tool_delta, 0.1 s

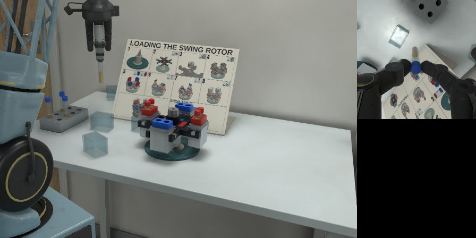R -248 266 1276, -1 100 6, -20 -6 98, 13, tips 0 -20 176, 30 94 176, 0 16 178, -30 98 175. Base. Camera 514, 1 36 93, 100 -3 0

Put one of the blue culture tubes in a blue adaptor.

R462476487500500510487t500506498i500500500m500490496r500500500 B500500500
